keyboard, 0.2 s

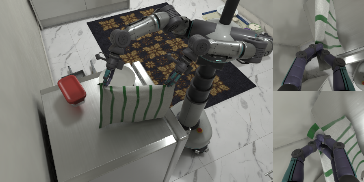R -116 586 496, -33 71 -62, 16 69 71, 0, tips 0 -1 95, 8 2 97, -8 -3 95. L 116 586 497, -57 73 -39, 1 48 88, 0, tips 0 2 96, 8 2 97, -8 -5 97. Camera 860, 0 79 62, 100 0 0

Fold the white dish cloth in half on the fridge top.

R> r17 w25 i1 e2 l3 L> r17 w24 i4 e1 j2
